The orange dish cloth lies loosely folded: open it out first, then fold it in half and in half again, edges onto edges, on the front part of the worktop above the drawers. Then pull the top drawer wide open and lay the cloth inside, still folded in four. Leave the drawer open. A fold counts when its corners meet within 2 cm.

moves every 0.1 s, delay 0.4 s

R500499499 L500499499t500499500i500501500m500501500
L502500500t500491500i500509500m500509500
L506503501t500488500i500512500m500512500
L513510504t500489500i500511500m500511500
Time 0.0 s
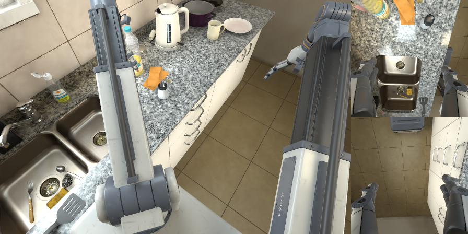C555 R604620372500600500419500559126t500425646i512574647m488574647e595567349 L448611394500600500581500441126t500575645i512426647m488426647e454560371

L521518507t500492500i500511500m500511500
L528525510t500494500i500511500m500511500
L534529513t500494500i500510500m500510500
L536531514t500494500i500504500m500504500
L537531514t500493500i500503500m500503500
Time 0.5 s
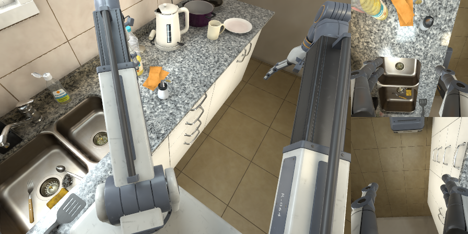C555 R604620372500600500419501559126t500425646i512574647m488574647e595567349 L452615396500600500581500441103t500561646i512441647m488441647e458564373

L536531514t500501500i500503500m500503500
L536531514t500491501i500512500m500512500
L534529513t500497500i500501500m500501500
L531527511t500490500i500506500m500506500
L524520509t500501499i500495500m500495500
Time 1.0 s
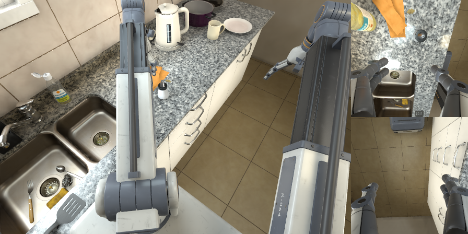C555 R604620372500600500419501559126t500425646i512574647m488574647e595567349 L470631404499600500581500441086t500553646i512450647m488450647e472577379

L516513505
L508505502
hold
hold
hold
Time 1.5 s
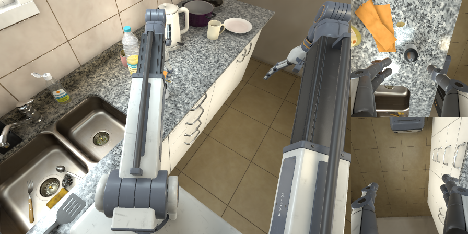C555 R604620372500600500419501559126t500425646i512574647m488574647e595567349 L483643409499600500581500441076t500547646i512454647m488454647e482586383

hold
L500499499
L500498498
L499497498
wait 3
L500505498t500497500i500501500m500501500
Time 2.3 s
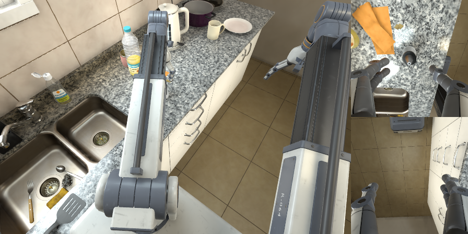C555 R604620372500600500419501559126t500425646i512574647m488574647e595567349 L484644409500600500581500441082t500550646i512451647m488451647e484587384

L500513497t500493500i500504500m500504500
L499522497t500497500i500501500m500501500
L499527497t500495500i500504500m500504500
L499530498t500503500i500500499m500500499
L500530498
L500529499m500498500
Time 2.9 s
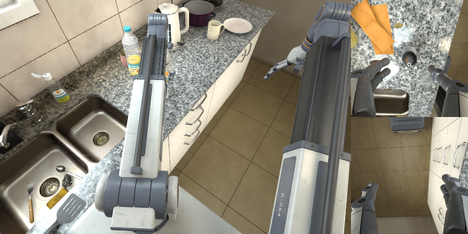C555 R604620372500600500419501559126t500425646i512574647m488574647e595567349 L484649409500600500581500441075t500545646i512453647m488453647e484591383

L500528499i500499500m500499500
L500523499
L500516498
L500508498
hold
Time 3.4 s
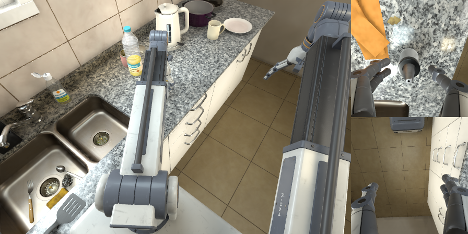C555 R604620372500600500419501559126t500425646i512574647m488574647e595567349 L484665409500600500581500441078t500548646i512453646m488453646e484604383

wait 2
Lt500492500i500509500m500509500
Lt500488500i500513500m500512500
Li500512500m500512500
Lt500489499i500511500m500511500
Lt500498499i500502500m500502500
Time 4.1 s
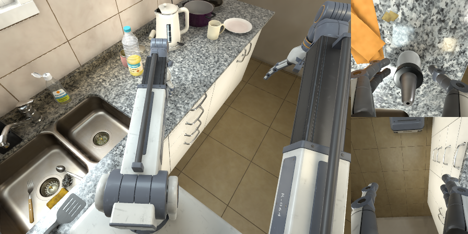C555 R604620372500600500419501559126t500425646i512574647m488574647e595567349 L484669409500600500581500441078t500548646i512453646m488453646e484608383

Lt500493499i500505500m500505500
Lt500499500i500501500m500501500
Lt500495499i500504499m500505499
Lt500490498i500508498m500508498
Lt500487497i500510498m500510498
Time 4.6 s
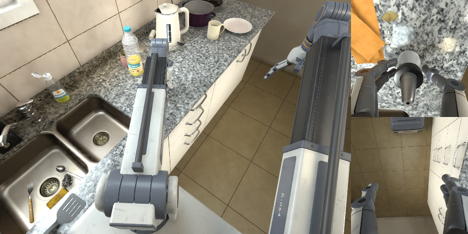C555 R604620372500600500419501559126t500425646i512574647m488574647e595567349 L484669409500600500581500441049t500534645i512468646m488468646e484608383

hold
Lt500489498i500509499m500509499
Lt500491498m500508499
Lt500492499i500508499m500507499
Lt500493499i500506499m500506499
Rt500504500i500496500m500496500 L500498499
R499499499500501501500t500512500i500488500m500488500 L499494499t500488497i500509498m500509498
R499499499500502502500 L498488499i500510498
R497501500500504504500t500510499i500490499m500490499 L496481499t500487497i500511498m500511498
R495503501499507506500t500507499i500489499m500489499 L493478498
R492506503499510509500t500506500i500489500m500489500 L484482497
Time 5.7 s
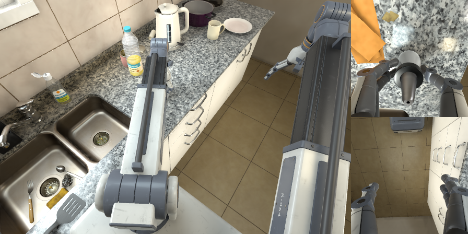C555 R604620372500600500419500559120t500431646i512568647m488568647e595567349 L484669409500600500581500441041t500529645i512471646m488471646e483608383

R490507504499513511500t500506500i500488500m500488500 L474488496
R488509504499514512500t500507500i500487500m500487500 L466494495
R488509504498515513500t500508500i500488500m500488500 L462497494
R488509504498515513500t500508500i500495500m500495500 L460498494
R489508504498515513500t500509500i500496500m500496500 L460499494
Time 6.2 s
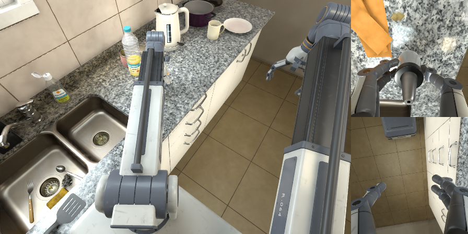C555 R601623373488599499429492570090t500443646i512550647m488550647e599570351 L477661408500600500581500441041t500529645i512472647m488472647e478602382

R488509503499515513500t500509500 L460499495
R488508503499515514500t500498500 L460499494
R488509503499515513500t500503500i500494500m500494500 L460498494
R489509504499515513500t500501500i500499500m500499500 L461499494
R488509504499514513500t500508500i500497500m500497500 L464500495
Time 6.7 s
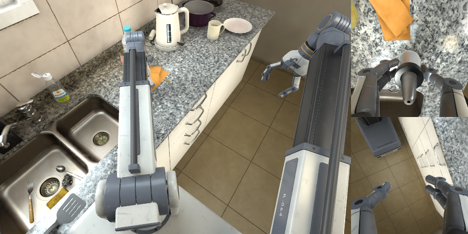C555 R595627376469595501449483584068t500455646i512540647m488540647e603575352 L460661406500600500581500441041t500529645i512472647m488472647e466601380

R488509504498514514500t500503500i500502500m500502500 L468502495
R488509504498515513500t500502500 L478508496
R489509503499515513500 L487513498
R491507502499512510500 L494513498
R493505502499509508500 L497510499
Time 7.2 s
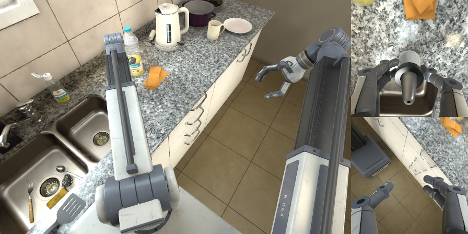C555 R588633379448585510480476595058t500461646i512536647m488536647e609586350 L439662403500600500581500441040t500529645i512472647m488472647e447602378

R495503501500505505500 L499507498
R498501500500503503500 L500505499
R499499499
L501500499
hold
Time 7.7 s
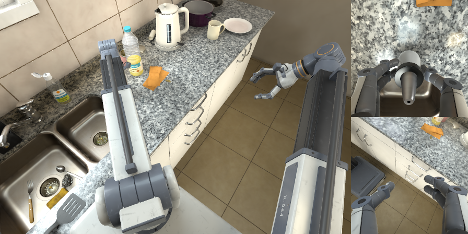C555 R583637381437576519502477597060t500461646i512538647m488538647e610594346 L435668403500600500581500441040t500529645i512472647m488472647e444607378

hold
hold
hold
L500499499
R501497498
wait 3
Lt500490497i500508498m500507498
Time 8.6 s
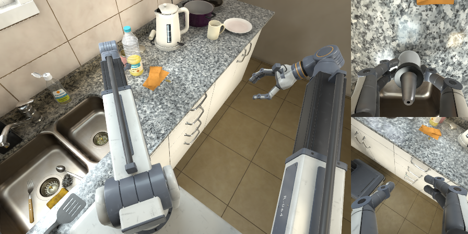C555 R583637381437575520503477597060t500461646i512538647m488538647e610594346 L435669403500600500581500441040t500529645i512472647m488472647e444608378

Lt500497499i500503499m500503499
Lt500501500i500499500m500499500
Lt500502500i500498500m500498500
Lt500503500i500497500m500497500
Lt500504500i500496500m500496500
L500499499t500510500i500490500m500490500
L500499499t500508500i500492500
R500499498 Lm500494500
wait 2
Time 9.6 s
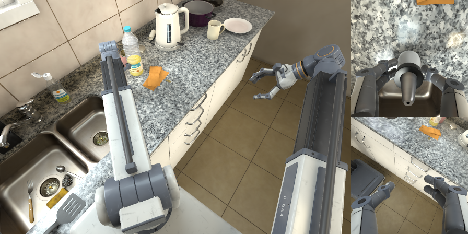C555 R583637381437575520503477597060t500461646i512538647m488538647e610594346 L435669403500600500581500441048t500533645i512468647m488468647e444608378

hold
R499499499500501501500t500508500i500492500m500492500 L501492500
R497500500500502502500t500512500i500488500m500488500 L503486503
R493502501500504504500t500512500i500488500m500488500 L508480509
R490504502500507506500t500502500i500498500m500498500 L513477515
R485507503499509508500t500507498i500495499m500495499 L519478521
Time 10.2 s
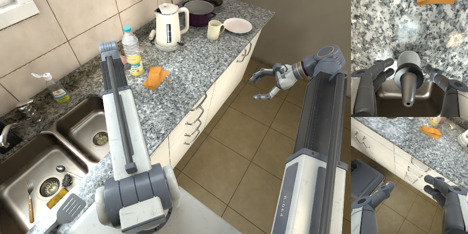C555 R583637381437575520503477597060t500461646i512538647m488538647e610594346 L435669403500600500581500441063t500541645i512461647m488460647e444608378

R482509504499511509500t500502500i500499500m500499500 L523482525t500496500i500504500m500504500
R480510505499512510500t500507498i500495499m500495499 L529489525501500501500t500488500i500512500m500512500
R479510505499513511500t500501500i500498500m500498500 L533493522502500503500t500488500i500512500m500512500
R479510505499513512500t500503500i500497500m500497500 L536497518503500504500t500488500i500512500m500512500
R480510505499513512500t500499501i500499501m500499501 L536500516504500505500t500498500i500502500m500502500
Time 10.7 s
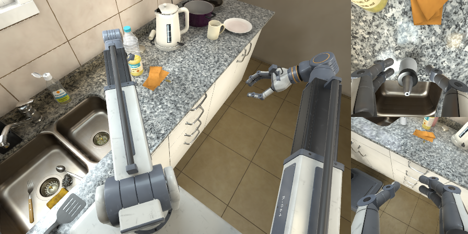C555 R578639382433569526516479597035t500474645i512526646m488526646e608598344 L441660410500600500581500441063t500541645i512461647m488460647e448601384

R480510505499513511500t500503500i500498500m500498500 L534503514504499504500t500494499i500505499m500505499
R479510505498513511500t500499500i500500501m500500501 L530505512504499504500t500498500i500501500m500501500
R479510505498513511500i500501500m500501500 L525507511503500503500t500495499i500504499m500504499
R480510504499512511500t500498501i500501500m500501500 L522508509503500503500t500498500i500502500m500502500
R483508503500511509500 L521509508502500503500t500497500i500502500m500502500
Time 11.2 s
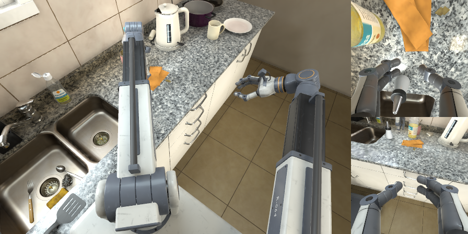C555 R566645386428555542542488590028t500477645i512523647m488523647e600611338 L460659422493600505581508441036t500527645i512474646m488473647e467600393

R486506503500509507500 L519510507502500503500t500493498i500506499m500506499
R491503502499506505500 L516509507502500502500t500499500i500501500m500501500
R495501500 L513507505502500501500t500496499i500504499m500504499
R498499499500501501500 L508503502t500504502i500498501m500499501
L503500500
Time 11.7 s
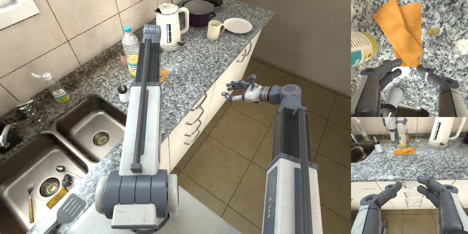C555 R557650389428545554559497581030t500476646i512523647m488523647e592620333 L470663427488599508580515442028t500522645i512477646m488477646e477603395

Li500498501m500498501
hold
hold
L499504500
L498510501
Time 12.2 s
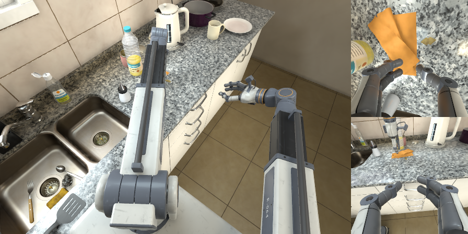C555 R555650390429542556562500578030t500476646i512523647m488523647e590622332 L474666429486599510580517442027t500523646i512478647m488478647e483606397

L498515501
L498514501
L499508500
hold
hold
L500499499
